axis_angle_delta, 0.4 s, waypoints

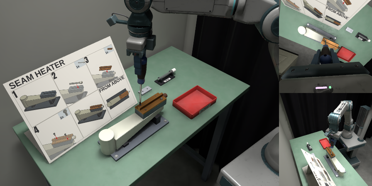R 471 343 275, 0 0 -100, 61 -79 0, 31. Camera -62 712 730, 62 -43 -66, -57 -82 -1

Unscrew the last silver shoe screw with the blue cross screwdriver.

position: 0.0 0.1 0.0; rotation: 0.00 0.00 -1.00 55.8; gripper: 2.2
